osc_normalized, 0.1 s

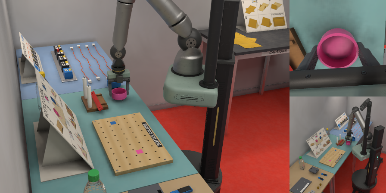R 378 74 753, 0 0 -100, -92 -38 0, 76. Base. Camera -13 1596 1546, 15 -88 -46, -98 -17 1

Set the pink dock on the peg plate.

[-0.006, 0.013, 0.061, 0.000, 0.000, 0.000, -0.20, 0.000, 0.000, 0.000]
